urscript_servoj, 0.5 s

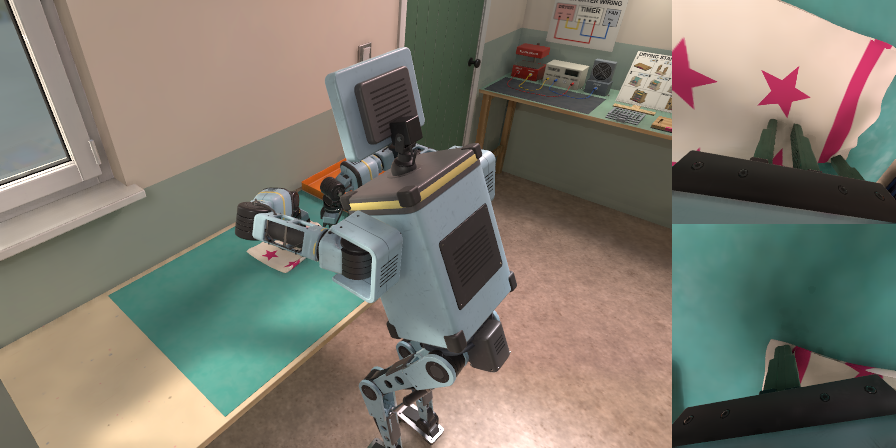R joints 106 26 -99 102 -102 78 -130, 464 -84 18, 1 1 -100, -46 89 0, 0. L joints 116 17 -113 84 101 -58 -118, 523 32 21, -3 -20 -98, -1 -98 20, 21. Torso joints 414. Base. Camera -518 945 1091, 56 -59 -58, -74 -67 -2
servoj([1.8514, 0.4593, -1.7246, 1.7760, -1.7787, 1.3680, -2.2719]) # right
rq_move(255) # right
servoj([2.0317, 0.2941, -1.9648, 1.4608, 1.7566, -1.0124, -2.0576]) # left
rq_move(207) # left
set_torso([0.414])
set_base([0.000, 0.000, 0.0000])

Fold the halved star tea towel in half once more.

servoj([1.8437, 0.4828, -1.7338, 1.7895, -1.7835, 1.3663, -2.2783]) # right
rq_move(251) # right
servoj([2.0198, 0.2911, -1.9642, 1.4497, 1.7573, -1.0061, -2.0679]) # left
set_base([0.000, 0.000, -0.0002])
